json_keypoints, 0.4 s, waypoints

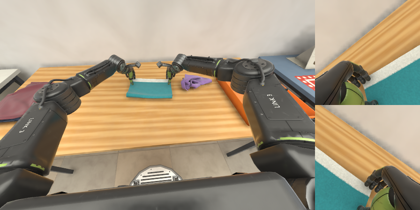R 688 -137 46, 1 8 -100, 100 -3 0, 44, tips 15 17 124, 21 76 125, 4 77 125, -13 77 121, -27 79 109. L 711 114 43, 0 -7 -100, -99 10 0, 46, tips 16 -18 125, 21 -78 126, 3 -80 126, -13 -77 122, -28 -78 109. Base. Head -5 52. Camera 101 -7 526, 61 -5 -79, -9 -100 0
{"right": {"points": [687.4, -146.6, 165.9, 656.1, -135.7, 46.1, 720.2, -137.9, 46.4], "thumb": [15.0, 17.3, 124.4], "index": [20.6, 76.2, 124.6], "middle": [4.4, 76.9, 125.4], "ring": [-12.7, 76.7, 121.4], "little": [-27.1, 78.7, 109.4]}, "left": {"points": [711.9, 123.2, 162.2, 678.6, 117.7, 42.5, 744.1, 111.1, 42.7], "thumb": [15.7, -17.9, 125.1], "index": [21.0, -77.9, 125.6], "middle": [3.4, -79.6, 126.2], "ring": [-12.6, -76.6, 121.6], "little": [-27.9, -78.1, 109.0]}, "base": [0.0, 0.0, 0.000], "head": [-0.089, 0.906]}

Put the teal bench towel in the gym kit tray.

{"right": {"points": [598.1, -114.1, 197.3, 581.3, -105.6, 74.5, 644.9, -107.8, 82.4], "thumb": [15.1, 18.3, 124.4], "index": [20.6, 76.2, 125.6], "middle": [3.8, 76.0, 125.4], "ring": [-12.6, 76.2, 121.4], "little": [-27.1, 78.8, 109.4]}, "left": {"points": [623.1, 117.9, 196.2, 605.1, 113.9, 73.4, 667.2, 101.3, 81.3], "thumb": [14.7, -17.9, 124.1], "index": [20.9, -76.4, 125.6], "middle": [4.4, -76.6, 125.2], "ring": [-12.6, -76.3, 121.6], "little": [-27.9, -78.2, 109.0]}, "base": [0.0, -0.1, 0.000]}
